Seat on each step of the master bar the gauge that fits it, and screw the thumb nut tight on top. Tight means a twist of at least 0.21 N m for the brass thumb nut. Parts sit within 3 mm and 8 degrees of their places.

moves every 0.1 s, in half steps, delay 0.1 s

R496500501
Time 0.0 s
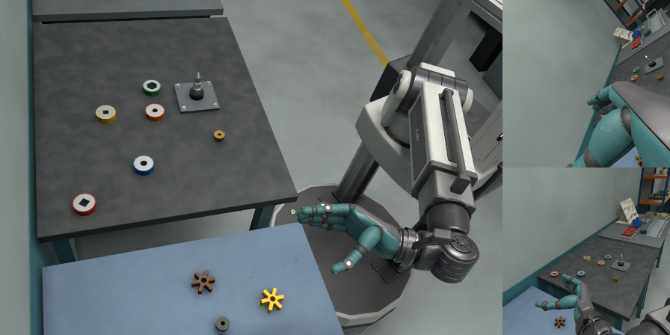C552 R558667349409509459459502591093t515490622i521603619m504605623r487605619l472601598e621669368

Rm500499500
Ri498500500m500485501r500493502l500498501
Ri496500500m500461494r500464501l501481507
Ri495500500m501443477r501442485l504457503
Rm502450466r503441464l509441481
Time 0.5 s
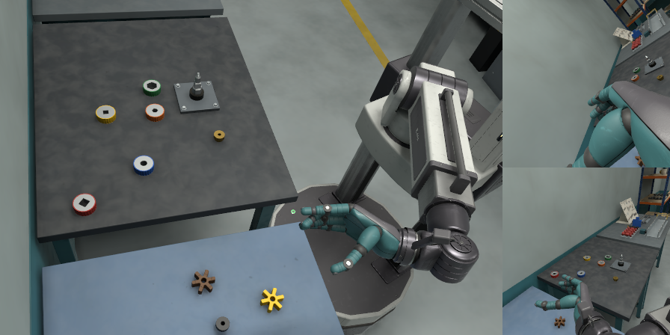C552 R558667349409509459459502591079t515490622i517603619m504565616r487568620l473580605e620669368

Rm502472471r504464462l509453467
Rm501490485r503485473
Rm501498494
Rr500499495l502499495
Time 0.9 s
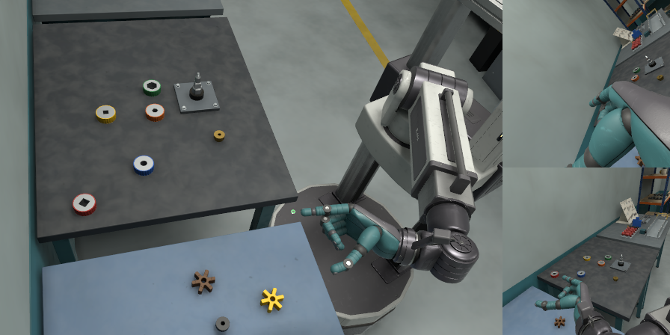C552 R558667349409509459459502591065t515490622i516603619m506537588r491532580l481533573e620669368

B495502500
B482505500
Rr500500499l501500499 B467510500
B457513500
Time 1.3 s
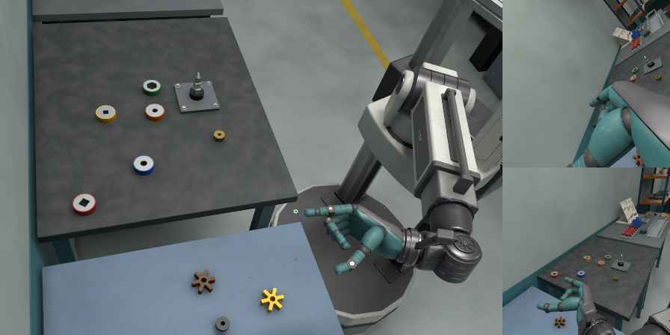C552 R564667350409510459459502591065t515490622i516603619m507537587r491532579l482533571e628669370

B454514500
B459512500
B471509500
B486504500
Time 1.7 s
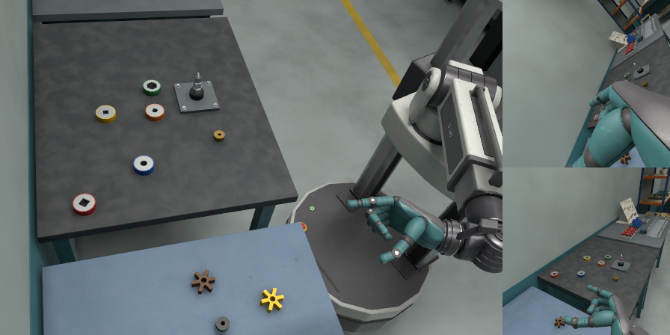C552 R583666356409509459459502591065t515490622i516603619m507537587r491532579l482533571e644669375

R490504498
hold
hold
hold
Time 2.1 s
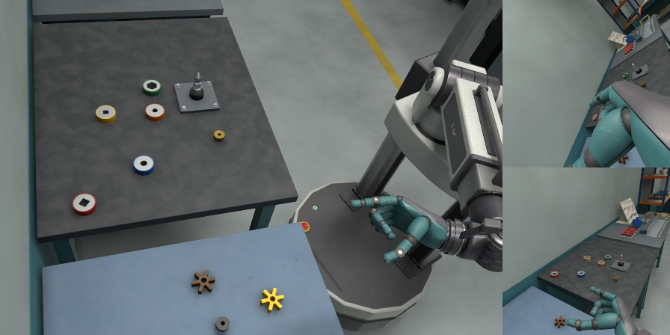C552 R582667356409509459459502591065t515490622i516603619m507537587r491532579l482533571e645669376

hold
hold
R493500505
R478494520499498504500t500504500i500497501
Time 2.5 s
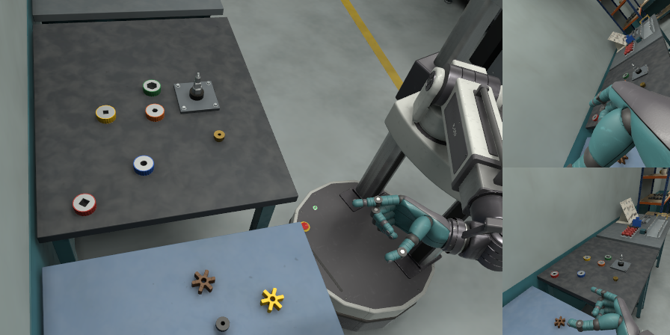C552 R583667356409509459459502591065t515490622i516603619m507537587r491532579l482533571e645669376

R458488538500496508500t500508500i499494502
R433484558500496512500t500510500i499491502
R417480567501496516500t500510500i500490502
R407478567503496517500t500505501i500496501m500499499r500500499
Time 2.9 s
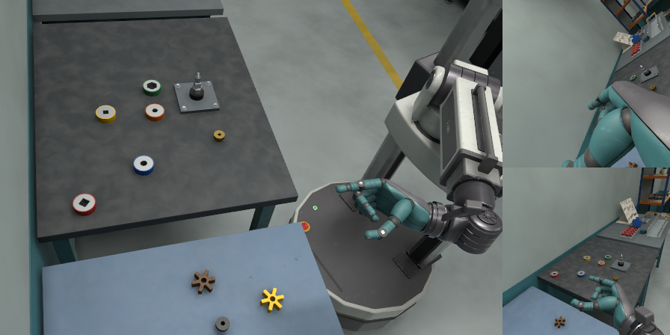C552 R570663366410502456456499590050t515501622i515594621m507537587r491532578l482533571e635670387

R404478562505496517500t501516500i501486502m500498497r500499496l501499497
R400478560505498515500t500503500i500498501m499500500r500500499l501500500
R398480559505498515500m500501501l500500501
R400484562507498514500m500501502r500500501
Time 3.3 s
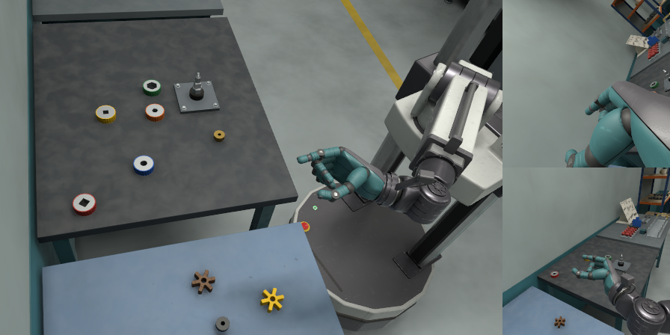C552 R550658379412493454454491588040t515508622i515589622m506536586r491531577l482532570e619671399

R403490566510500510500
R408494573511502508500
R411496578511500508500
R414500583511500506500
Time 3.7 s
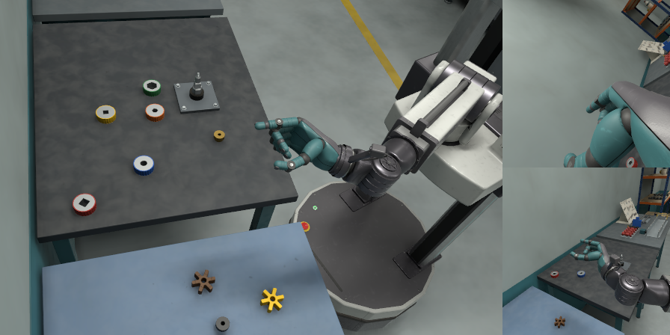C552 R531656393413490453455481587042t515506622i515590622m506536587r491531578l481532570e603673411

R417504588513502505500
R423510591514502503500
R427514591512502500500
R430516594513500498500
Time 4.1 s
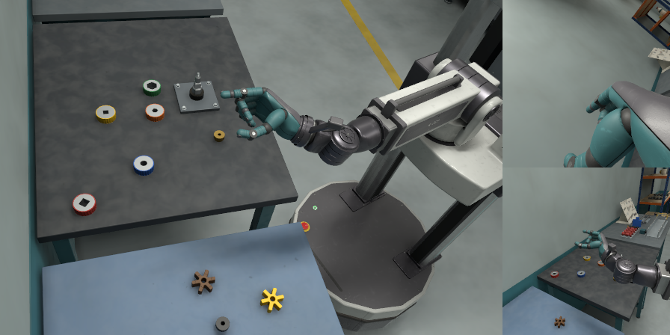C552 R515658411413492452456472585043t515505622i515590622m506536587r491531578l481532570e590675426

R436520597515500497500
R442524599515500495500
R446528599513500494500
R449534602514500493500
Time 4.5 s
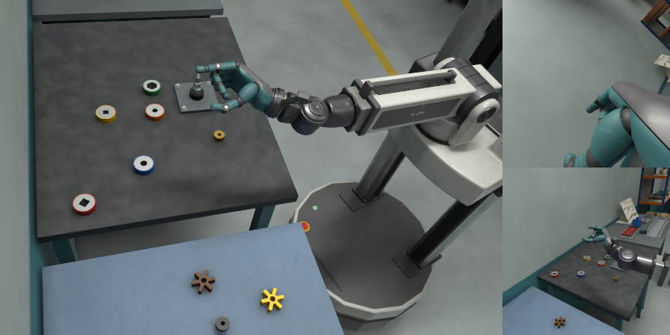C552 R503663431413499451454464581043t515505622i515590622m506536587r491531578l481532570e581678444

R455538603514500491500
R463542603515500489500
R468546602513498486500
R470550600511498484500
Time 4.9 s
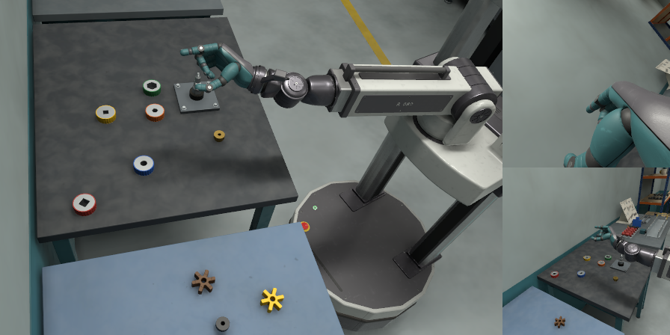C552 R495672452414511450450460577043t515505622i515590622m506536587r491531578l481532570e575682463

R470552598512496482500
R463556593512496482500
R453558591510496482500
R448562588508496479500
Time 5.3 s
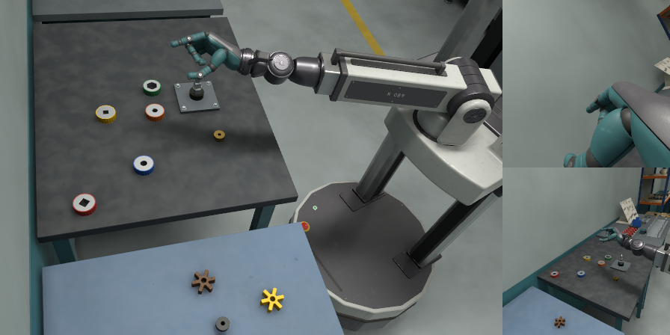C552 R487683472418525448443461572043t515505622i515590622m506536587r491531578l481532570e569684480

R450564588508494479500
R456568589506494479500
R458570589505494476500
R462572586505494475500
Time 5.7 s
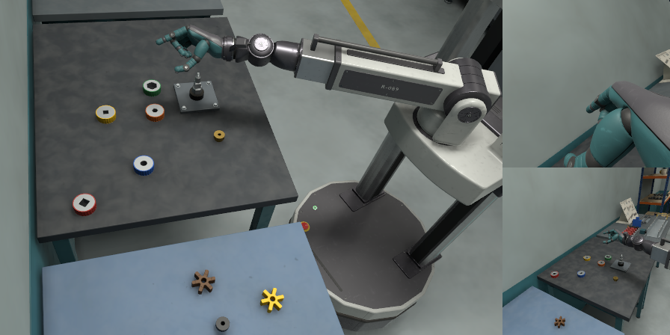C552 R478697490426539446434467567043t515505622i515590622m506536587r491531578l481532570e558688497

R465572585505494475500
R469572584503494474500
R471574582501494474500
R476578581501494474500
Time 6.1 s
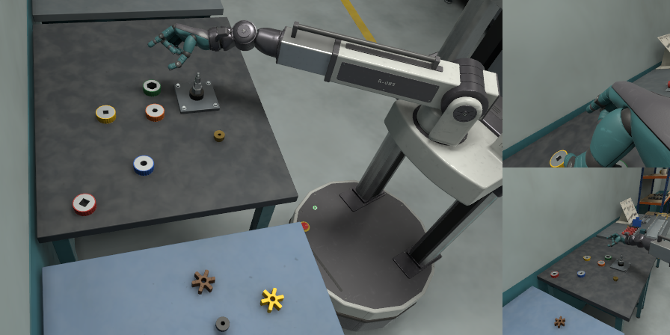C552 R471712507437553443425479563043t515505622i515590622m506536587r491531578l481532570e548693514

R478582577499492473500
R484586570497492473500
R490586561497494473500
R496574542498496479500
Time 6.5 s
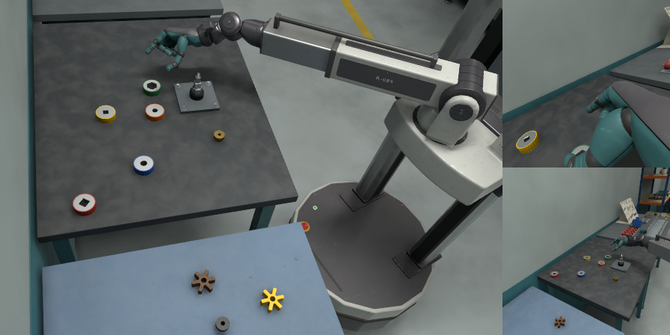C552 R468731522451562438419495559043t515505622i515590622m506536587r491531578l481532570e540701530

R500556520499498485500
R501530506
hold
hold
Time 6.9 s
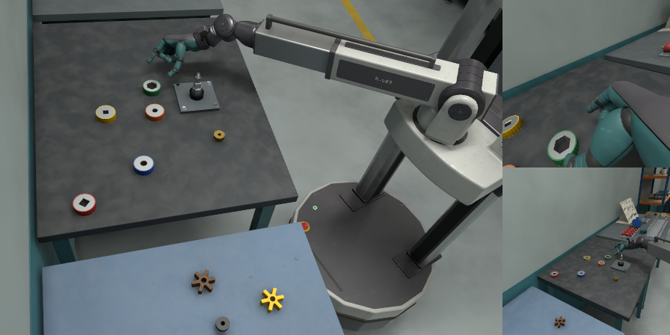C552 R469738525456564438419500558043t515505622i515590622m506536587r491531578l481532570e538705534

hold
hold
hold
R499500496
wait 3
